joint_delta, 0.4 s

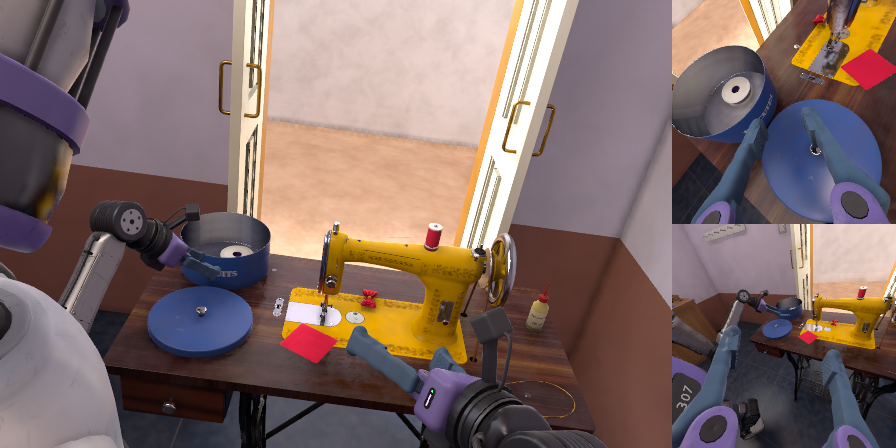R joints 29 23 -3 131 -94 81 8, 409 -104 347, 26 93 -25, 85 -35 -40, 100. L joints 10 7 33 117 27 -86 154, 497 451 110, 75 -2 -66, -3 -100 0, 44. Torso joints 205. Camera 13 -374 753, 62 62 -49, 75 -66 12

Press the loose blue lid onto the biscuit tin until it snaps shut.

R500500500500499500500500 L404423502559498566470500
